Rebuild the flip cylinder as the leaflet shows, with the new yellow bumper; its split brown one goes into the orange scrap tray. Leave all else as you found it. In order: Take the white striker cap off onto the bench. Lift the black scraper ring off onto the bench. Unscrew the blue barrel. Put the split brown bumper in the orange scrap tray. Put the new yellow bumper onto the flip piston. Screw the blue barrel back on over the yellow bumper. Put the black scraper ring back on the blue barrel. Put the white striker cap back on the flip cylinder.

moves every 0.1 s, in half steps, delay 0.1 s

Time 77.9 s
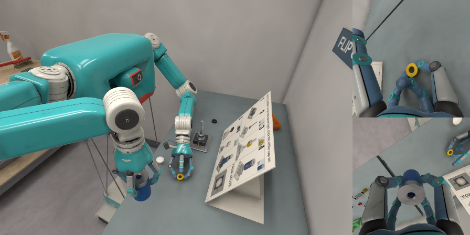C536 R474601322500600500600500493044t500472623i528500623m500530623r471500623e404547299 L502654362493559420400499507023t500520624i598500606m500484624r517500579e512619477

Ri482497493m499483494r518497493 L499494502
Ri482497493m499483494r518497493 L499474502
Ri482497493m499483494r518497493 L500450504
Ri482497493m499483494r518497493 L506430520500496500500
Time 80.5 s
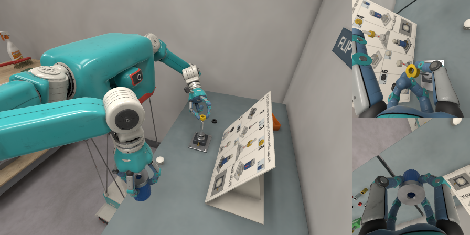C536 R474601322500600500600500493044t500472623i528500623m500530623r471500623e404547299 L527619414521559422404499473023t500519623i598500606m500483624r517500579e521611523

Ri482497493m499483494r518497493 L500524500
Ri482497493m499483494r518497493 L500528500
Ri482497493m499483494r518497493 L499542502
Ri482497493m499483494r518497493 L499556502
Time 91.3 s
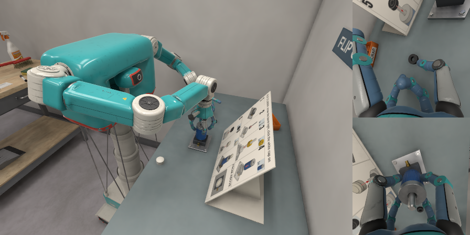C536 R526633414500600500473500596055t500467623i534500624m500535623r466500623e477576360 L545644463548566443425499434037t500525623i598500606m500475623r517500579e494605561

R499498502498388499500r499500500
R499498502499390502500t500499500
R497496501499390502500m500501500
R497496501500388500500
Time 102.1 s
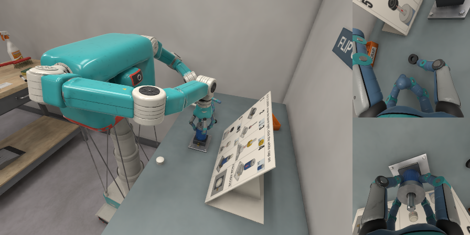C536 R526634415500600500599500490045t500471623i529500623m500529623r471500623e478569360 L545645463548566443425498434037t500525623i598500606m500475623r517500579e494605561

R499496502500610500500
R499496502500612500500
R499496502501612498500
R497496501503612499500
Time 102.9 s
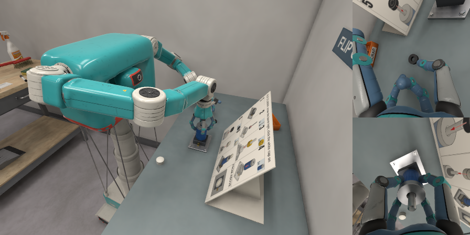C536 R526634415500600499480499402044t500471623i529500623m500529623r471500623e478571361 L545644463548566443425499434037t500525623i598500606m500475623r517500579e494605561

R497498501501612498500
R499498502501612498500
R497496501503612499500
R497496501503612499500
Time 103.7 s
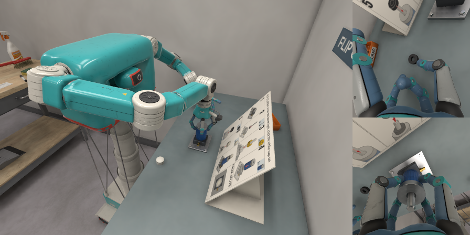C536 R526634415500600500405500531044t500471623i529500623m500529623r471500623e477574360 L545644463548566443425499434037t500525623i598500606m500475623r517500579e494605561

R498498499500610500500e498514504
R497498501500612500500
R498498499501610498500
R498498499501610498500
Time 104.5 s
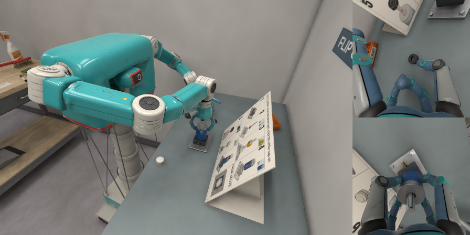C536 R526634415500600500518500598044t500471623i529500623m500529623r471500623e477577361 L545645463548566443425498434037t500525623i598500606m500475623r517500579e494605561

hold
Rt500510496i487500495m500486495r515500495
R497498501500498500500t500503499i495500499m500495499r505500499
Rt500499500i501500500m500501500r499500500
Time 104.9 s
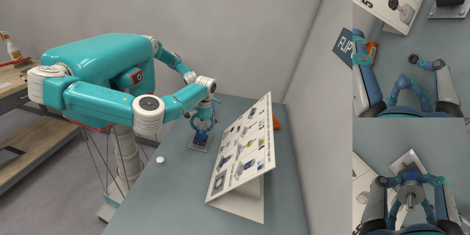C536 R526634415500600500518500598045t500471623i529500623m500529623r471500623e477577361 L545644463548566443425498434037t500525623i598500606m500475623r517500579e494605561

R498498499500498500500t500498500i502500500m500502500r498500500
R498498499500490500500t500497500i503500500m500503500r497500500
R499498502500452500500t500496500i504500500m500504500r497500500
R499496502498412499500m500504500r496500500
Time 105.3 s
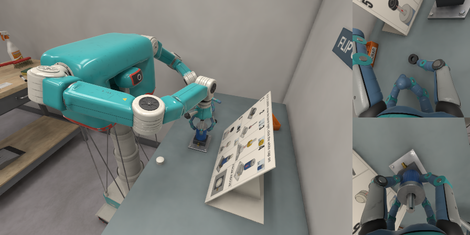C536 R526634415500600500502500600052t500467623i532500623m500533623r467500624e477577361 L545644463548566443425499434037t500525623i598500606m500475623r517500579e494605561

R500496500498392499500t500498500i503500500
R500496500500390500500t500499500m500501500
R500496500500390500500
R499496502500388500500
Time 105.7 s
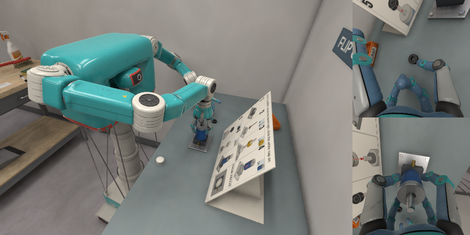C536 R526634414500600500428500570057t500465623i535500623m500535623r464500624e477574360 L545644463548566443425499434037t500525623i598500606m500475623r517500579e494605561

R497498501498388499500
R497498501498388499500
R499496502500390500500e503498503
R500498500500390500500
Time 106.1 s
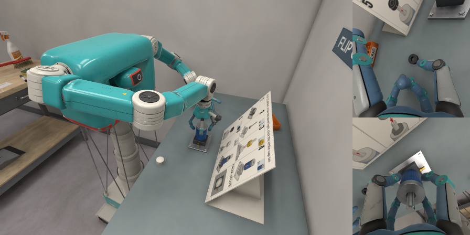C536 R526634415500600500400500494057t500465623i535500623m500535623r464500624e477573360 L545644463548566443425499434037t500525623i598500606m500475623r517500579e494605561

R498498499498388499500
R498496499498388499500
R499496502497388501500
R499498502498388499500
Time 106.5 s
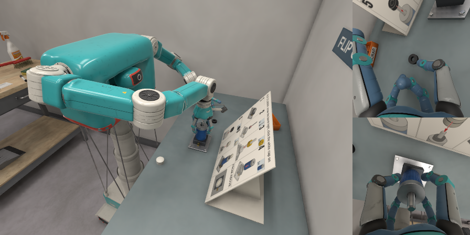C536 R526634415500600500438500421057t500465623i535500623m500535623r464500624e478571361 L545644463548566443425499434037t500525623i598500606m500475623r517500579e494605561

R499498502500388500500
R498498499500390500500
R498496499500390500500
R500496500497390501500
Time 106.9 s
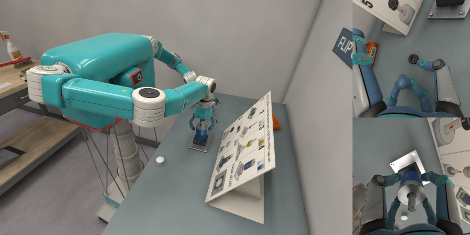C536 R526634415500600500517500401057t500465623i535500623m500535623r464500624e478570360 L545644463548566443425499434037t500525623i598500606m500475623r517500579e494605561

R500498500498388499500
R499498502498388499500
R497496501500390500500
R497496501499390502500
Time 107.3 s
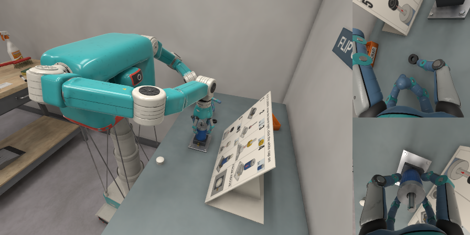C536 R526634415500600500585500447057t500465623i535500623m500535623r464500624e478569361 L545644463548566443425499434037t500525623i598500606m500475623r517500579e494605561

R500498500497388501500e499502502
R500498500498388499500
R497498501500390500500
R497496501500396500500
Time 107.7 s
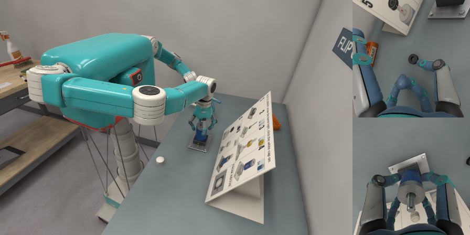C536 R526634415500600500596500527057t500465623i535500623m500535623r464500624e478568361 L545644463548566443425498434037t500525623i598500606m500475623r517500579e494605561

R500498500500436500500
R500498500498476499500
hold
hold
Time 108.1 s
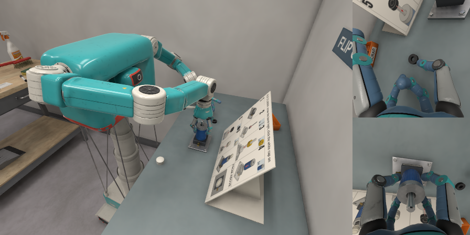C536 R526634415500600500584500554057t500465623i535500623m500535623r464500624e478568361 L545644463548566443425499434037t500525623i598500606m500475623r517500579e494605561

R498498499500502500500t500505500i496500500m500496500r505500500
R498498499500504500500m500495500r506500500
Rt500505500i495500500m500495500r506500500
R499498502500510500500t500505500i496500500m500495500r506500500
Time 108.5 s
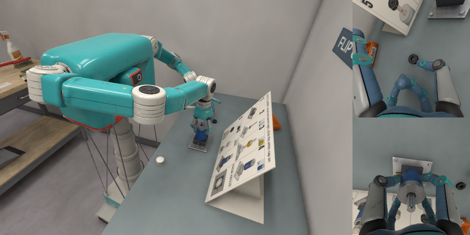C536 R526634414500600500585500553049t500469623i532500623m500531623r469500624e478568361 L545644463548566443425499434037t500525623i598500606m500475623r517500579e494605561

R499498502502548501500t500501500i496500500m500498500r503500500
R499496502502588501500t500503499m500496499r505500498
R499498502500608500500t500509497i490500497m500489497r513500496
R499498502500610500500t500513495i484500494m500483494r519500493
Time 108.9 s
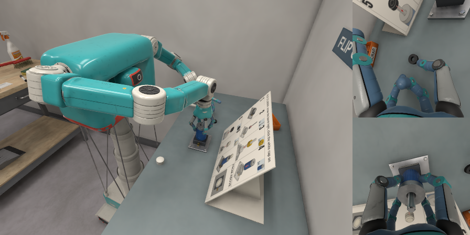C536 R526634415500600500600500500046t500471623i529500623m500529623r471500623e478568361 L545644463548566443425499434037t500525623i598500606m500475623r517500579e494605561

R497496501501612498500t500514495i483500493m500482493r520500492e500510500
R497496501503612499500
R499496502503612499500
R499496502500612500500
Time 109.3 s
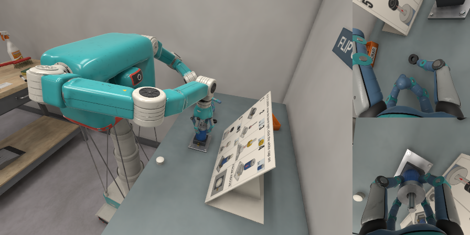C536 R526634415500600500567500426044t500472623i529500623m500529623r472500623e478570361 L545644463548566443425499434037t500525623i598500606m500475623r517500579e494605561

R499496502500612500500
R499496502501610498500
R497496501503612499500
R497496501503612499500
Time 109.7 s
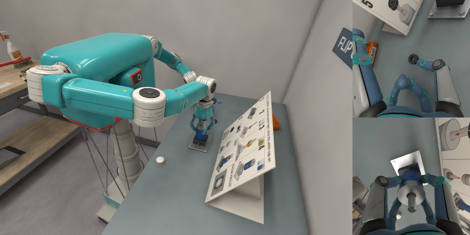C536 R526634415500600500490500400044t500472623i529500623m500529623r472500623e478571361 L545645463548566443425499434037t500525623i598500606m500475623r517500579e494605561

R499496502501612498500
R499496502500612500500
R497496501500612500500
R497496501501610498500e500510500
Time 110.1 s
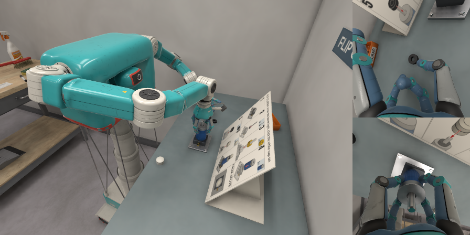C536 R526634415500600500419500441044t500471623i529500623m500529623r472500623e478571361 L545644463548566443425498434037t500525623i598500606m500475623r517500579e494605561

R498496499501612498500
R498496499503610499500
R497498501500610500500
R497498501500612500500
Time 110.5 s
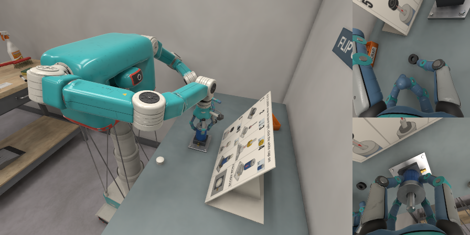C536 R526634415500600500402500520044t500471623i529500622m500528623r472500623e477573361 L545644463548566443425498434037t500525623i598500606m500475623r517500579e494605561

R498496499500612500500
R498496499500612500500
R497498501500612500500e496516500
R497498501501612498500
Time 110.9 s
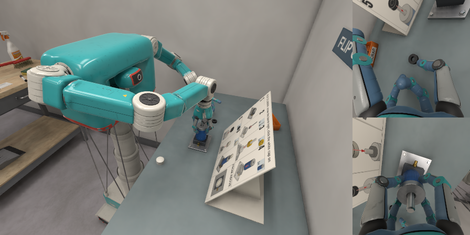C536 R526634415500600500450500586044t500471623i529500622m500528623r472500623e477576361 L545645463548566443425498434037t500525623i598500606m500475623r517500579e494605561

R498498499501612498500
R498498499500604500500
R497498501500564500500
R497498501500524500500
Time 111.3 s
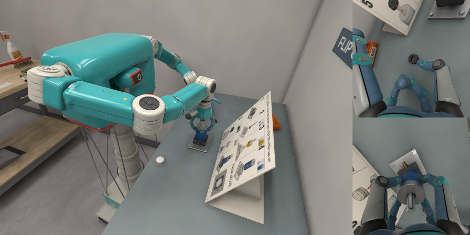C536 R526634415500600500516500599044t500471623i529500622m500528623r472500623e477578361 L545644463548566443425498434037t500525623i598500606m500475623r517500579e494605561

hold
hold
R498496499500498500500t500510497i488499496m500487496r514499495
Rt500503499i496500499m500495499r505500499
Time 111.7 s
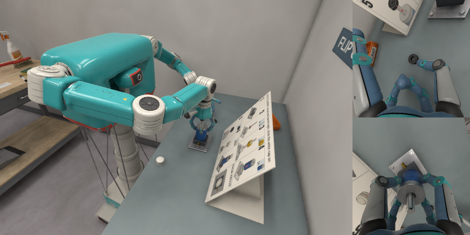C536 R526634415500600500518500598044t500471623i529500622m500529623r471500623e477578361 L545645463548566443425499434037t500525623i598500606m500475623r517500579e494605561

R497498501500498500500t500499500i501500500m500501500r499500500
R497498501500490500500t500498500i502500500m500502500r498500500
R498498499500454500500t500497500i503500500m500503500r497500500
R500496500500416500500t500496500i504500500m500504500r497500500
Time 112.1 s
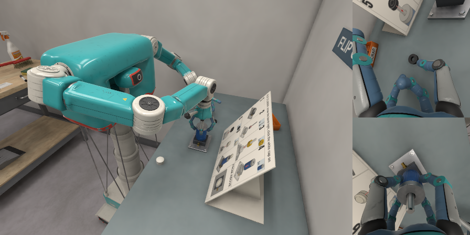C536 R526634415500600500503500600049t500469623i531500623m500531623r468500623e477577361 L545644463548566443425499434037t500525623i598500606m500475623r517500579e494605561

R499496502498400499500t500496500m500504500r496500500
R499498502498398499500
R500498500500396500500i502500501r498500500
R500496500500396500500
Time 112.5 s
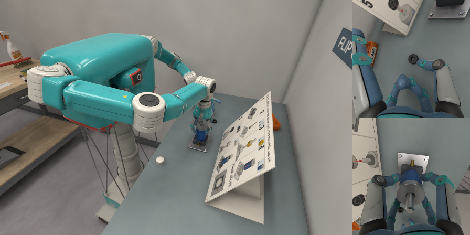C536 R526634415500600500433500574057t500465623i534500623m500535623r465500623e477575361 L545644463548566443425499434037t500525623i598500606m500475623r517500579e494605561

R498496499500396500500i501500500
R497498501498396499500
R499496502498396499500
R499496502500396500500
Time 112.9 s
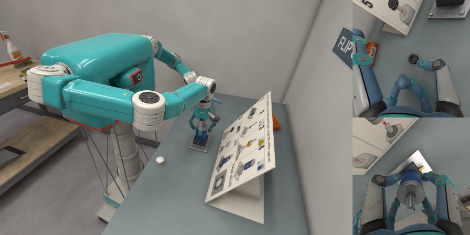C536 R526634415500600500400500505057t500465623i535500623m500535623r465500624e477573361 L545644463548566443425499434037t500525623i598500606m500475623r517500579e494605561

R500498500500396500500
R498498499498396499500
R498496499498396499500
R499496502497396501500e499502502
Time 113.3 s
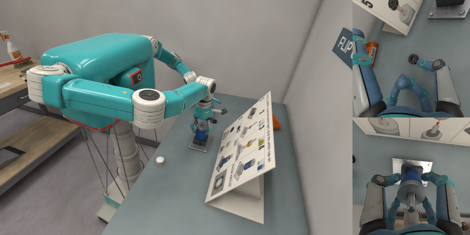C536 R526634415500600500426500433057t500465623i535500623m500535623r465500623e478571360 L545644463548566443425499434037t500525623i598500606m500475623r517500579e494605561

R500498500499396502500
R497498501500398500500
R498496499500396500500
R500498500498396499500
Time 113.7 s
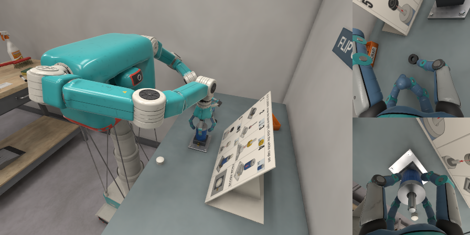C536 R526634415500600500494500400057t500465623i535500623m500535623r465500623e478571360 L545644463548566443425499434037t500525623i598500606m500475623r517500579e494605561

R499498502498396499500
R499498502500398500500
R498498499499398502500
R498496499498396499500
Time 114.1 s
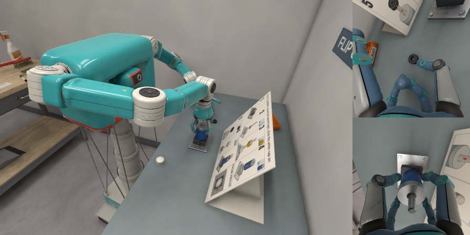C536 R526635415500600500566500425057t500465623i535500623m500535623r465500624e478570361 L545644463548566443425499434037t500525623i598500606m500475623r517500579e494605561

R499496502498396499500
R500498500500404500500
R499498502500438500500
hold
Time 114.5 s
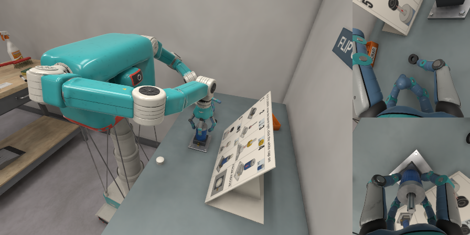C536 R526634415500600500598500480057t500465623i535500623m500535623r465500624e478569360 L545644463548566443425499434037t500525623i598500606m500475623r517500579e494605561

hold
hold
Rt500505500i496500500m500495500r506500500
R498498499500502500500
Rt500505500i495500500m500495500r506500500
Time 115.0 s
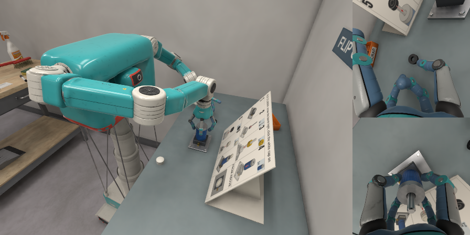C536 R526634415500600500598500481051t500468623i533500623m500532623r468500624e478569361 L545644463548566443425499434037t500525623i598500606m500475623r517500579e494605561

R498498499500510500500t500505500i496500500m500495500r506500500
R500496500500544500500t500505500i496500500m500495500r501500499
R499496502500582500500t500501500i499500500m500499500r502500499
R499498502502600501500t500508497i490500497m500490497r512500496
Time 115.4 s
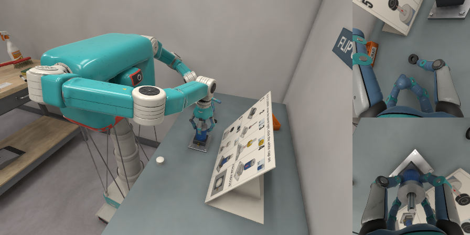C536 R526634415500600500587500450047t500471624i530500623m500530624r470500623e478569361 L545644463548566443425499434037t500525623i598500606m500475623r517500579e494605561

R500498500502602501500t500515494i480500493m500479492r523500492
R500498500501602498500t500520491i474500488m500472487r529500487e498510499
R499498502501602498500m500474488
R498496499500602500500t500518492
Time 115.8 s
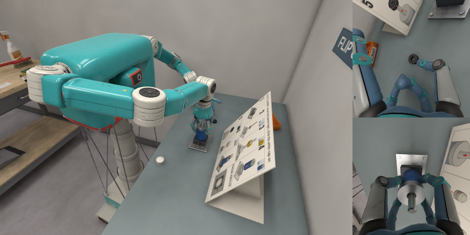C536 R526635415500600500528500404043t500472623i528500623m500529623r472500623e478570361 L545644463548566443425499434037t500525623i598500606m500475623r517500579e494605561

R500496500502604501500m500474488r527500488
R500496500501602498500
R498496499501604498500
R497498501500602500500
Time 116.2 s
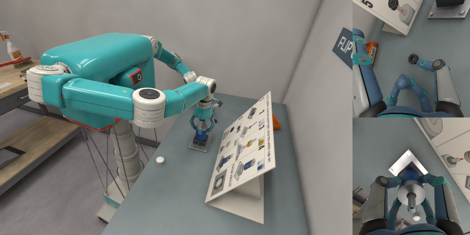C536 R526635415500600500452500412043t500472623i528500623m500529623r472500623e478571361 L545645463548566443425498434037t500525623i598500606m500475623r517500579e494605561

R497496501500602500500
R497496501501604498500
R497498501501604498500
R497498501503602499500e497514497
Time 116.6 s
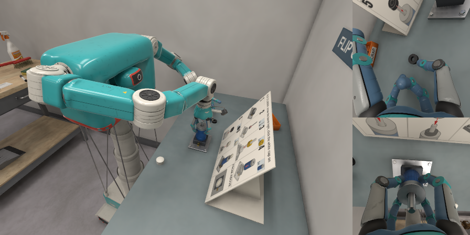C536 R526635415500600500405500470043t500472623i528500622m500529623r472500623e478572361 L545645463548566443425498434037t500525623i598500606m500475623r517500579e494605561

R497496501502598501500
R497496501500572500500
R497498501498546499500
R497496501500534500500
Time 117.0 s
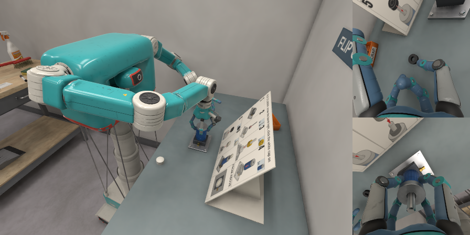C536 R526635415500600500403500525043t500472623i528500622m500528623r472500623e477574361 L545644463548566443425498434037t500525623i598500606m500475623r517500579e494605561

R497496501500534500500
R497496501501534498500
R497496501501532498500
R497496501500532500500
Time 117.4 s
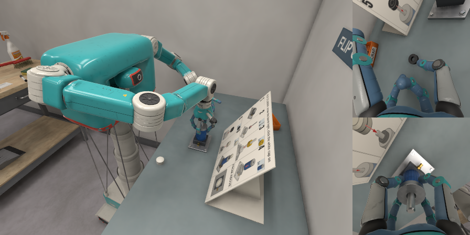C536 R526635415500600500412500548043t500472623i528500622m500528623r472500623e477574360 L545645463548566443425499434037t500525623i598500606m500475623r517500579e494605561

R497496501500532500500
R497496501500532500500
R497496501500532500500
R497496501500534500500
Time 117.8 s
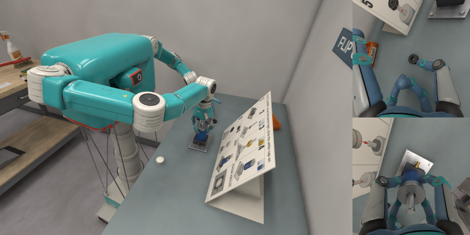C536 R526635415500600500426500567043t500472623i528500622m500528623r472500623e477575361 L545645463548566443425499434037t500525623i598500606m500475623r517500579e494605561

R497496501500532500500
R497496501500524500500
R497496501501518498500
R497496501500496500500
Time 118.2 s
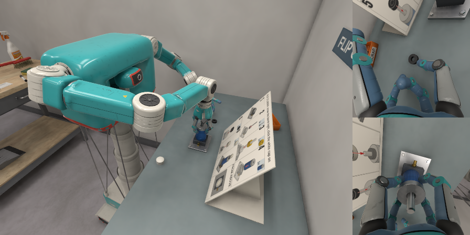C536 R526635415500600500437500578044t500472623i528500622m500528623r472500623e477575361 L545645463548566443425498434037t500525623i598500606m500475623r517500579e494605561

hold
hold
hold
hold
Rt500513496i483500494m500483494r518500494
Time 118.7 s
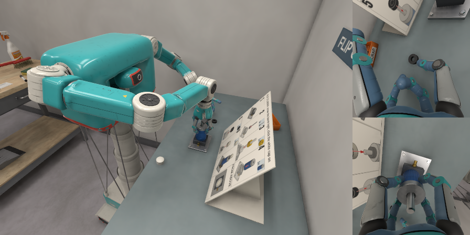C536 R526635415500600500434500576045t500470623i529500623m500529623r471500624e477575361 L545644463548566443425499434037t500525623i598500606m500475623r517500579e494605561

Rt500503499i496500499m500496499r505500499
Rt500499500i501500500m500501500r499500500
Rt500498500i502500500m500502500r498500500
Rt500497500i503500500m500503500r497500500
Rt500495500i505500500m500505500r495500500
R500498500t500494500i506500500m500506500r494500500
Rt500496500i504500500
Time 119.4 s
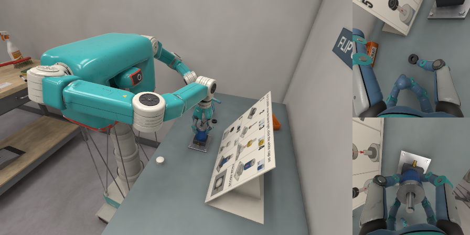C536 R526635415499600500435500576056t500465623i534500623m500534623r465500624e477575361 L545644463548566443425499434037t500525623i598500606m500475623r517500579e494605561

hold
hold
R497490501r500500499 L502502496
R497466501 L509516484
R500440500 L516526474
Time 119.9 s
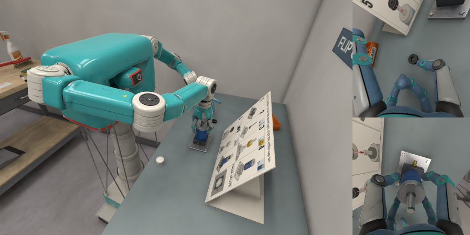C536 R526633415499600500435500576060t500463623i536500623m500537623r463500623e477573360 L545645462548566443425499434037t500525623i598500606m500475623r517500579e494607560

R500420500 L517526475
R492410499 L516524479
R478408490500498500500 L514520482
R463414480500494500500 L511516485
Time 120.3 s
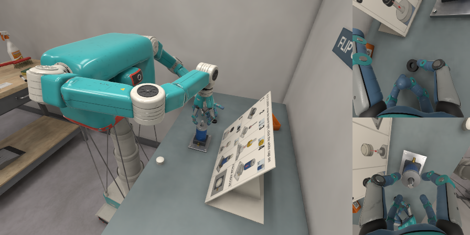C536 R525616414500600500435500576061t500463623i536500623m500537623r463500623e478564357 L549652457548566443424498435037t500525623i598500606m500475623r517500579e496612554

R443424465500492500500 L507508490
R424438454500488500500 L502502496
R414456447500486500500e466474418
R410482446499486502500e459478419 Le500498500
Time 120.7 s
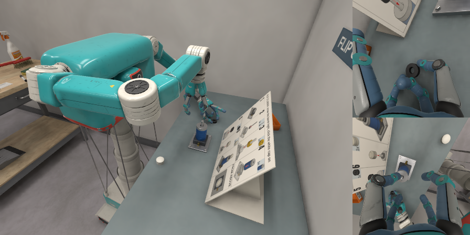C536 R512601406501600500429501571061t500463623i536500623m500537623r463500623e472557342 L550654455548566443424499435037t500525623i598500606m500475623r517500579e497613552

R410512446499486502500
R416540448499486502500 L500498500
R425560452499486502500
R433576458499486502500
